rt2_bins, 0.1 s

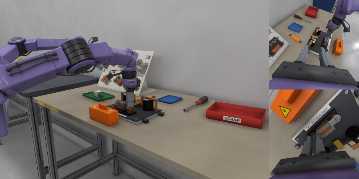R 619 -69 64, 0 0 -100, 27 96 0, 17. L 597 194 207, 44 -69 -58, -84 -54 1, 40. Base. Camera 187 -936 381, 45 86 -25, 88 -47 -2

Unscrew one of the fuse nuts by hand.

0 128 128 129 128 128 83 208 128 128 128 128 128 128 148 128 128 128
